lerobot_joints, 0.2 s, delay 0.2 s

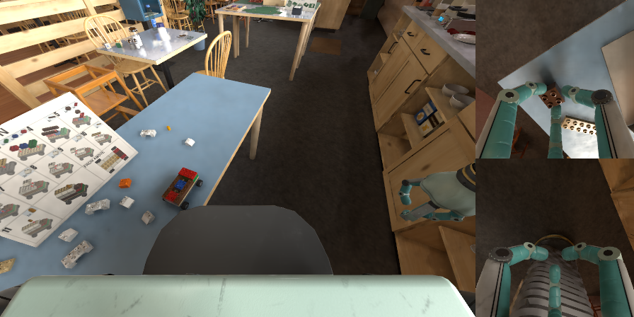R joints 97 101 -91 133 -126 117 -7, 251 -457 861, 0 0 -100, -100 0 0, 24, tips 0 -20 132, 18 10 132, -17 10 133. L joints 111 99 -128 48 -107 90 -101, 163 810 742, 0 0 -100, 92 -40 0, 30, tips 0 21 144, 22 -11 146, -21 -10 146. Torso joints 250. Base. Head 0 52. Camera 97 1 1279, 62 0 -78, 0 -100 0
{"right_j1.pos": 97.5, "right_j2.pos": 101.2, "right_j3.pos": -91.0, "right_j4.pos": 133.3, "right_j5.pos": -126.0, "right_j6.pos": 117.2, "right_j7.pos": -6.9, "right_grip.pos": 17, "right_thumb_x.pos": 0.0, "right_thumb_y.pos": -19.9, "right_thumb_z.pos": 132.3, "right_index_x.pos": 17.5, "right_index_y.pos": 10.2, "right_index_z.pos": 132.3, "right_middle_x.pos": -17.4, "right_middle_y.pos": 10.1, "right_middle_z.pos": 132.7, "left_j1.pos": 111.0, "left_j2.pos": 99.2, "left_j3.pos": -127.5, "left_j4.pos": 48.3, "left_j5.pos": -107.4, "left_j6.pos": 89.5, "left_j7.pos": -100.8, "left_grip.pos": 21, "left_thumb_x.pos": 0.0, "left_thumb_y.pos": 21.0, "left_thumb_z.pos": 144.5, "left_index_x.pos": 22.3, "left_index_y.pos": -10.6, "left_index_z.pos": 145.7, "left_middle_x.pos": -21.3, "left_middle_y.pos": -9.5, "left_middle_z.pos": 145.5, "t1.pos": 249.7, "forward.pos": 0.0, "left.pos": 0.0, "turn_left.pos": 0.0, "pan.pos": 0.0, "tilt.pos": 51.6}

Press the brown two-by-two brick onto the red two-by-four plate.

{"right_j1.pos": 97.5, "right_j2.pos": 101.2, "right_j3.pos": -91.0, "right_j4.pos": 133.3, "right_j5.pos": -126.0, "right_j6.pos": 117.2, "right_j7.pos": -6.9, "right_grip.pos": 17, "right_thumb_x.pos": 0.0, "right_thumb_y.pos": -19.7, "right_thumb_z.pos": 132.2, "right_index_x.pos": 17.3, "right_index_y.pos": 10.7, "right_index_z.pos": 132.6, "right_middle_x.pos": -17.0, "right_middle_y.pos": 9.7, "right_middle_z.pos": 132.0, "left_j1.pos": 110.0, "left_j2.pos": 99.6, "left_j3.pos": -124.4, "left_j4.pos": 48.8, "left_j5.pos": -109.7, "left_j6.pos": 91.5, "left_j7.pos": -101.4, "left_grip.pos": 10, "left_thumb_x.pos": 0.0, "left_thumb_y.pos": 21.1, "left_thumb_z.pos": 144.5, "left_index_x.pos": 16.7, "left_index_y.pos": -10.0, "left_index_z.pos": 144.2, "left_middle_x.pos": -15.8, "left_middle_y.pos": -8.7, "left_middle_z.pos": 143.6, "t1.pos": 249.7, "forward.pos": 0.0, "left.pos": 0.1, "turn_left.pos": 0.0, "pan.pos": 0.1, "tilt.pos": 51.6}
